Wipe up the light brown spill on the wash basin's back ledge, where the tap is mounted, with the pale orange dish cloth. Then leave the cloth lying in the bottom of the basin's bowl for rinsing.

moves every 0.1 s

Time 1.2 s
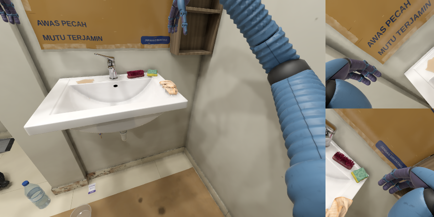C533 R516505417500600500464500593116t515473639i523611642m506611642r489611637e611533363 L364502385500600500536500407116t515527639i523389642m506389642r489389637e347545291

R499500501 L499500501
R503496502
R509489504
R513484506
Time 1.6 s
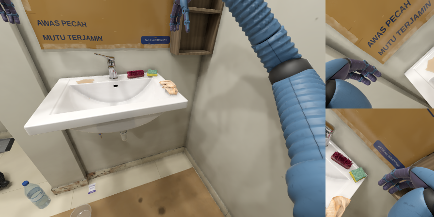C533 R519502418500600500464500593116t515473639i523611642m506611642r489611637e612532363 L364502385500600500536500407116t515527639i523389642m506389642r489389637e347545291

R515482508e505489495
R515482507e509482491 L498501501
R514484506e509483491
R511487506
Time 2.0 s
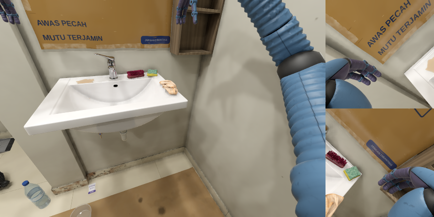C533 R526494421500600500464500593116t515473639i523611642m506611642r489611637e614526360 L364502385500600500536500407116t515527639i523389642m506389642r489389637e347545291

R508489506
R505494504
hold
hold
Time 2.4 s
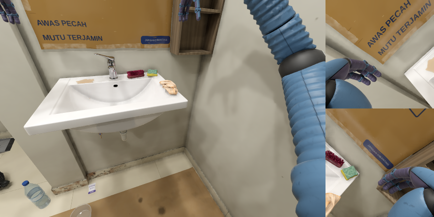C533 R528492422500600500464500593116t515473639i523611642m506611642r489611637e615524359 L364502385500600500536500407116t515527639i523389642m506389642r489389637e347545291

hold
hold
hold
R497499501
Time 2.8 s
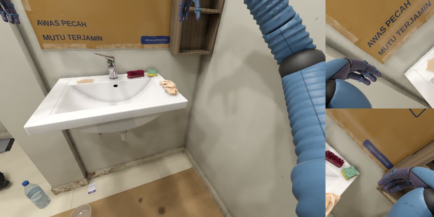C533 R528492421500600500464500593116t515473639i523611642m506611642r489611637e615524359 L364502385500600500536500407116t515527639i523389642m506389642r489389637e347545291

R497499502
R497500502
hold
hold
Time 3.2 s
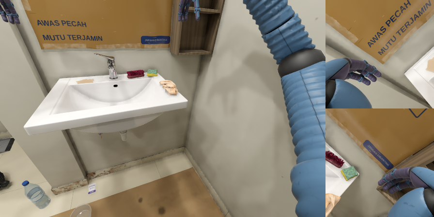C533 R527492422500600500464500593116t515473639i523611642m506611642r489611637e614524359 L364502385500600500536500407116t515527639i523389642m506389642r489389637e347545291

hold
L501501502500501500500
L509502507499504500500
L523505516499509501500e508496508
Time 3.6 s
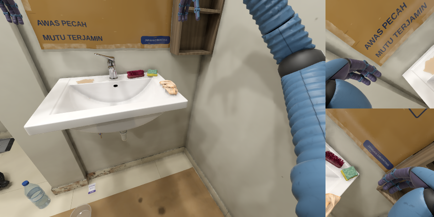C533 R527492422500600500464500593116t515473639i523611642m506611642r489611637e614524360 L367503387500600499532500405116t515527639i523389642m506389642r489389637e348545292

R499500501 L539509525499514502500e512492512
L556512532498520502500e519491517
L571515537498524502500e526490523
L585519539498528502500e530488524
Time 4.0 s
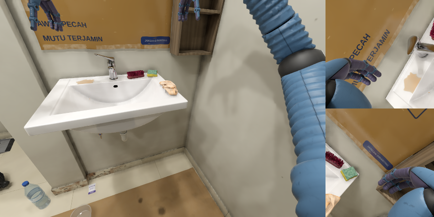C533 R527492422500600500464500593116t515473639i523611642m506611642r489612637e614524359 L393508401495600497501497400116t515527639i523389642m506389642r489388637e355541299

L596527539498531502500e534488526
L604525536499532500500e539484527
L609531530499532499500e541488526
L611532524499531498500e544485525
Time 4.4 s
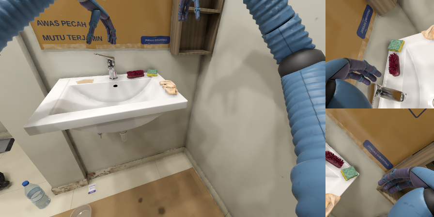C533 R527492422500600500464500593116t515473639i523611642m506611642r489612637e614524359 L439520414492600497455494411116t515527639i523389642m506389642r489388637e372535311

Re502500499 L608535518499530497500e545486523
Re501499499 L603533513499527496500e545485520
L595535509500523496500e544488517
Re500501500 L585532506501520495500e541489515
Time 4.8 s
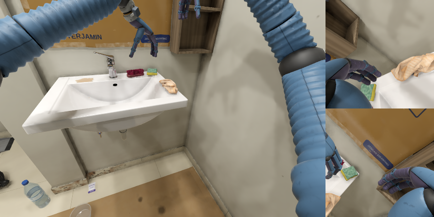C533 R527491421500600500464500593116t515473639i523611642m506611642r489612637e614522359 L482533419494600498425494434116t515527639i523389642m506389642r489388637e392526319

L572528503500517495500e538491512
L560519500501513496500e532488508
L547522499501510497500e526496507
L533515501501507497500e519495504
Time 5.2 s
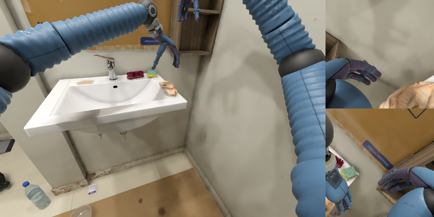C532 R527493422500600500464500593116t515473639i523611642m506611642r489612637e613524359 L507545420498600500414498449116t515527639i523389642m506389642r489388637e405524324

L519512501500504497500e512500503
L508504502e507499501
hold
hold
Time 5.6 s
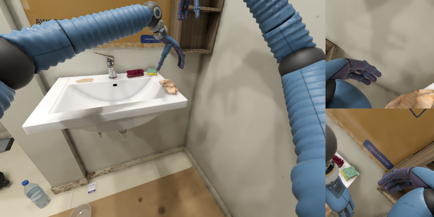C533 R527491421500600500464500593116t515473639i523611642m506611642r489612637e613523359 L511545419500600500413500451116t515527639i523389642m506389642r489388637e409523324

hold
hold
hold
hold
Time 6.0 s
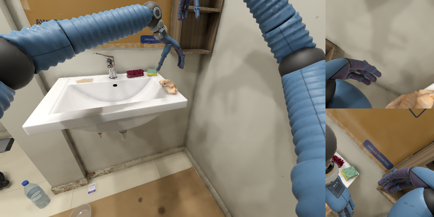C533 R527492421500600500464500593116t515473639i523611642m506611642r489612637e613523359 L511545419500600500413500451116t515527639i523389642m506389642r489388637e409523324

L497501501
L496501501
L497500501
hold
hold
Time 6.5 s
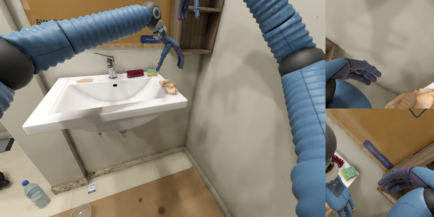C533 R527492421500600500464500593116t515473639i523611642m506611642r489612637e613523359 L510546419500600500413500451116t515527639i523389642m506389642r489388637e408523324

L499512500t500499500i500501500m500501500r500501500
L499524499t500496502i500505500m500505500r500505500
L499531499t500496502i500505500
L499531500t500494502i500505500m500505500r500505500e495513502
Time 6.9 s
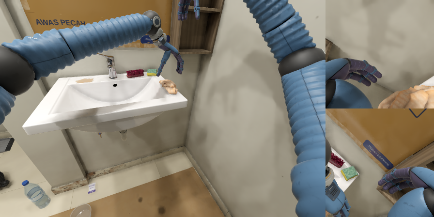C533 R527492421500600500464500593116t515473639i523611642m506611642r489612637e613523359 L511554419500600500413500451115t515524640i523393642m506393642r490393637e406528324

L500529499t500493501i500505500m500505500r500505500
L499524499t500494500i500505500m500505500r500505500
L499518499t500495500i500505500m500505500r500505500
L499513500t500496501i500505500m500505500r500505500
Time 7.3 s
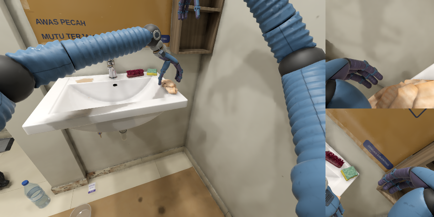C533 R527491421500600500464500593116t515473639i523611642m506611642r489612637e613523359 L511564418500600500413500451100t515515641i523400642m506399642r490399637e404532325

L499507500t499496502i500505500m500505500r500505500
Lt500496500i500505500m500505500r500505500
Lt500499501i500505500m500505500r500505500
L499500501i500505500m500505500r500505500
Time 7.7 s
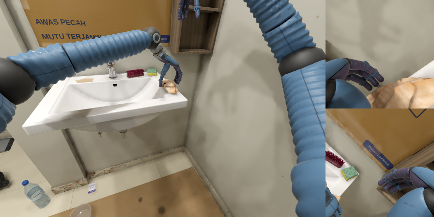C533 R527491421500600500464500593116t515473639i523611642m506611642r489612637e613523359 L511566418500600500413500451089t515511642i523406642m506406642r490405637e403534325

Lt500499500i500505500m500505500r500505500
Lt500495498i500505500m500505500r500505500
Li500505500m500505500r500505500
Li500505500m500505500r500505500
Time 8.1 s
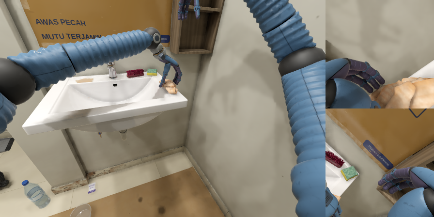C533 R527491421500600500464500593116t515473639i523611642m506611642r489612637e613523359 L511566418500600500413500451082t515510642i523413642m506413642r490412637e403534325

Lt500495499i500505500m500505500r500505500
Lt500495501i500505500m500505500r500505500
Lt500495501i500505500m500505500r500505500
Lt500495501i500505500m500505500r500505500
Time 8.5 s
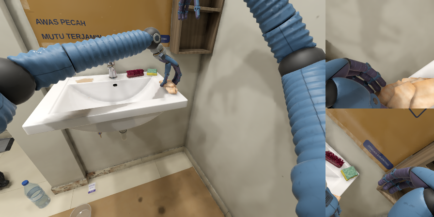C533 R527491421500600500464500593116t515473639i523611642m506611642r489612637e613523359 L511566418500600500413500451069t515503642i523419642m506419642r490419637e403534325

Lt500495501i500505500m500505500r500505500
Lt500495501i500505500m500505500r500505500
Lt500495501i500505500m500505500r500505500
Lt500495501i500505500m500505500r500505500
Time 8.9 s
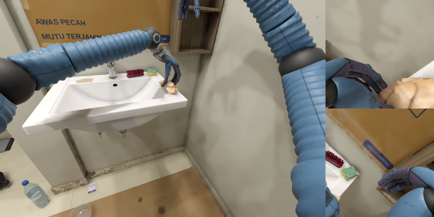C533 R527491421500600500464500593116t515473639i523611642m506611642r489612637e613523359 L511566418500600500413500451056t515497643i523426642m506426642r490425637e403534325

Lt500496500i500505500m500505500r500505500
Lt500496500i500505500m500505500r500505500
Lt500496500i500505500m500505500r500505500
Lt499495500i500505500m500505500r500505500
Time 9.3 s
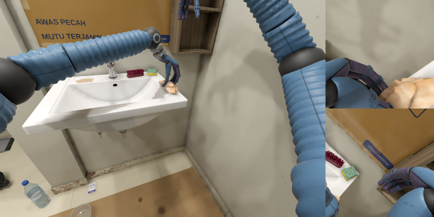C533 R527491421500600500464500593116t515473639i523611642m506611642r489612637e613523359 L511566418500600500413500451043t515491644i523433642m506432642r490432637e403534325

Lt499495500i500505500m500505500r500505500
Lt500495500i500505500m500505500r500505500
Lt500495500i500505500m500505500r500505500
Lt500495500i500505500m500505500r500505500
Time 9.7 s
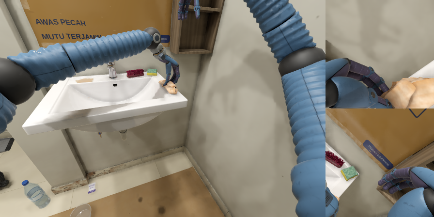C533 R527491421500600500464500593116t515473639i523611642m506611642r489612637e613523359 L511566418500600500413500451029t515483644i523439642m506439642r490438637e403534325

Lt500495500i500505500m500505500r500505500
Lt500495500i500505500m500505500r500505500
Lt500495500i500505500m500505500r500505500
Lt500495500i500505500m500505500r500505500
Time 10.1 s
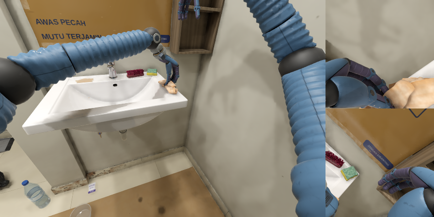C533 R527491421500600500464500593116t515473639i523611642m506611642r489612637e613523359 L511566418500600500413500451017t515477644i523445642m506445642r490445637e403534325

Lt500495500i500505500m500505500r500505500
Lt500495500i500506500m500505500r500505500
Lt500495500i500506500m500505500r500505500
Lt500495500i500506500m500506500r500505500
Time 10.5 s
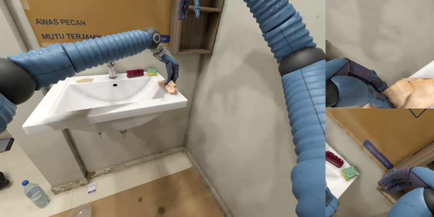C533 R527491421500600500464500593116t515473639i523611642m506611642r489612637e613523359 L511566418500600500413500451006t515473644i523451643m506451643r490451638e403534325

Li500507499m500506499r500505500
Li500507499m500507499r500505500
Lt501492500i498506497m500503498
Lt502474498i495513493m500507496
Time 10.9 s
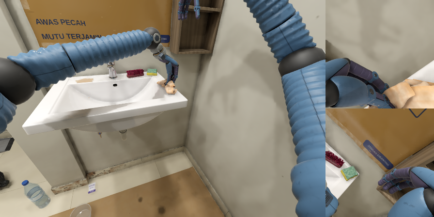C533 R527491421500600500464500593116t515473639i523611642m506611642r489612637e613523359 L511566418500600500413500451003t515473644i524455643m506455643r490457638e403534325

L499500500t503458493i493520488m499511493
Lt504454490i493523486m499513492
hold
Lt506456490
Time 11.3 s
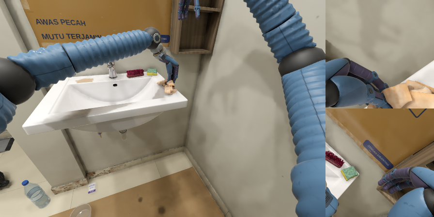C533 R527491421500600500464500593116t515473639i523611642m506611642r489612637e613523359 L511566418500600500413500451000t512468644i524455643m504454643r490458638e403534325

Lm502514492
hold
Li492524487m499515492
Lt505456490m495517492
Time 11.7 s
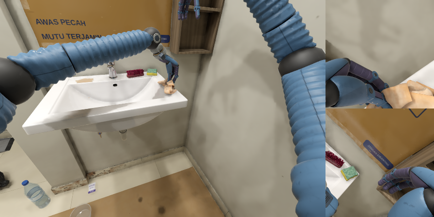C533 R527491421500600500464500593116t515473639i523611642m506611642r489612637e613523359 L511566418500600500413500451000t512467644i524456643m508453644r490458638e403534325

L499493501m497517491
L499482501
L498470500e506483498
Re502500499 L494461498e505477497
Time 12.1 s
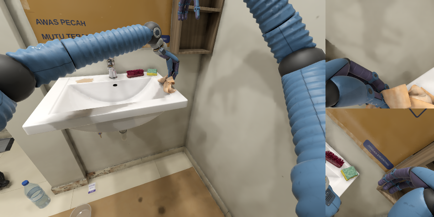C533 R527493422500600500464500593116t515473639i523611642m506611642r489612637e613524359 L511560418500600500413500451000t511466644i524457643m505452644r490458638e405531325

L486457496501498499500e495475492
L474464493501493497500
L466463491502489494500
L463472488502488493500
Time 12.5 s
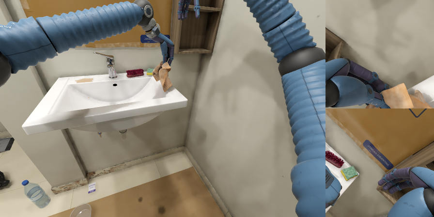C533 R527491421500600500464500593116t515473639i523611642m506611642r489612637e613523359 L502542415505600502418505444000t510465644i524457643m505452644r490458638e396521319

R498500500 L465482489502489494500t508458489e463491481
L469486491501490495500e468491482
L473489492500492495500e473494484
L478491494501494496500t508457490m500519491
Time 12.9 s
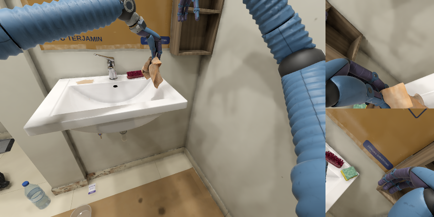C533 R527492422499600500464499593116t515473639i523611642m506611642r489612637e614524359 L490536411512599506428513432000t510466643i524457643m505452644r490458638e381519311

L484497496500496498500
R499499501 L492495499500498499500m499519490
Lt508457489
hold
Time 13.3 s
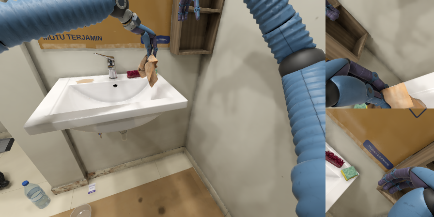C533 R527492421500600500464500593116t515473639i523611642m506611642r489612637e614524359 L486534410514599507431515429000t511465644i524457643m509452645r490458638e377518309

R498499501
Lt507456489
L498500501
R498500501
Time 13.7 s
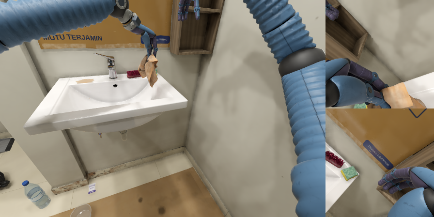C533 R527492421500600500464500593116t515473639i523611642m506611642r489612637e614524359 L486534410514599507431515430000t511465643i524457643m509452645r490458638e377518309

hold
hold
hold
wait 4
L496500500500499500500
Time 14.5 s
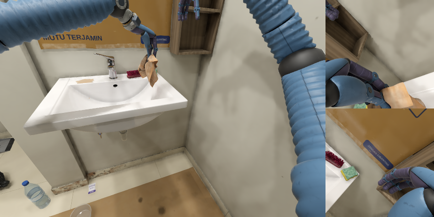C533 R527492422500600500464500593116t515473639i523611642m506611642r489612637e614524359 L486534410514599507431515430000t511465643i524457643m509452645r490458638e377518309

L487500497500497499500
L476499494501495498500
L465498492501493497500e471499480
L458498490501492496500e467499476
